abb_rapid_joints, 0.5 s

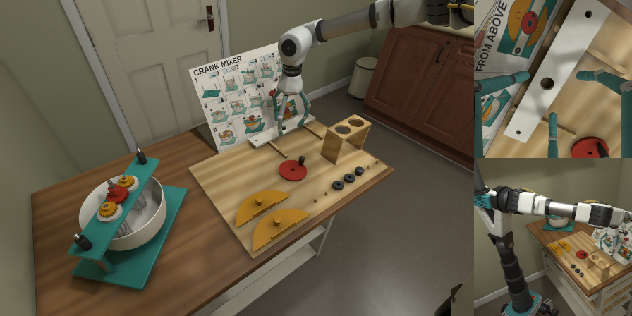R joints 61 83 -85 75 -87 66 22, 417 -605 50, 0 0 -100, -86 51 0, 86, tips 0 -50 200, 43 25 199, -43 25 200. Torso joints 492. Base. Camera 216 132 616, 35 -62 -70, -89 -45 -5
MoveAbsJ [60.9,83.4,-84.6,75.0,-87.3,66.4,21.6], vmax, fine, tool0;
g_MoveTo 86.4;
Set_thumb [0.0,-49.7,199.8];
Set_index [42.6,24.6,199.5];
Set_middle [-43.3,24.8,199.6];
Set_torso [491.7];
Set_base [0.0,0.0,0.0];

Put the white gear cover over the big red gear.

MoveAbsJ [60.0,82.6,-85.0,74.6,-87.6,64.8,21.5], vmax, fine, tool0;
g_MoveTo 87.0;
Set_thumb [0.0,-49.9,199.8];
Set_index [42.9,24.7,199.5];
Set_middle [-43.7,24.9,199.7];
Set_base [0.1,0.0,0.0];
